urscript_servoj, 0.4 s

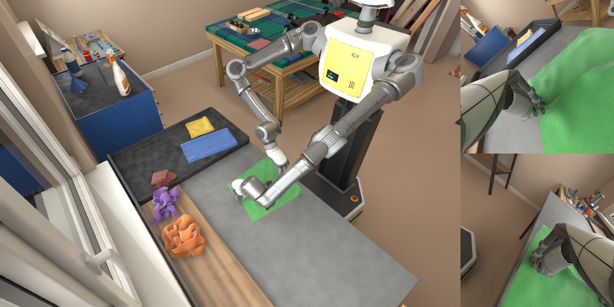R joints 64 39 -103 110 47 -24 15, 476 7 15, 0 1 -100, 5 100 1, 0, tips 17 43 133, 24 50 134, 7 51 134, -11 52 132. L joints 69 7 -141 10 16 62 73, 720 9 17, 0 0 -100, 8 100 0, 0, tips 17 -42 135, 24 -55 136, 7 -55 135, -11 -52 132. Torso joints 789. Base. Camera 1138 607 1061, -37 -59 -72, -81 59 -7
servoj([1.1174, 0.6883, -1.7994, 1.9186, 0.8244, -0.4166, 0.2637]) # right
rq_move(255) # right
set_thumb([0.017, 0.043, 0.133]) # right
set_index([0.024, 0.050, 0.134]) # right
set_middle([0.007, 0.051, 0.134]) # right
set_ring([-0.011, 0.052, 0.132]) # right
servoj([1.2068, 0.1234, -2.4593, 0.1743, 0.2742, 1.0863, 1.2654]) # left
rq_move(255) # left
set_thumb([0.017, -0.042, 0.135]) # left
set_index([0.024, -0.055, 0.136]) # left
set_middle([0.007, -0.055, 0.135]) # left
set_ring([-0.011, -0.052, 0.132]) # left
set_torso([0.789])
set_base([0.000, 0.000, 0.0000])

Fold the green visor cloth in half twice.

servoj([1.1267, 0.6958, -1.7956, 1.9351, 0.8277, -0.4243, 0.2689]) # right
rq_move(254) # right
set_thumb([0.018, 0.058, 0.127]) # right
set_index([0.022, 0.042, 0.130]) # right
set_middle([0.006, 0.048, 0.132]) # right
set_ring([-0.011, 0.052, 0.131]) # right
servoj([1.2140, 0.1306, -2.4735, 0.2069, 0.2966, 1.0678, 1.2533]) # left
set_thumb([0.020, -0.065, 0.126]) # left
set_index([0.021, -0.042, 0.131]) # left
set_middle([0.006, -0.048, 0.132]) # left
set_base([0.000, 0.000, -0.0001])
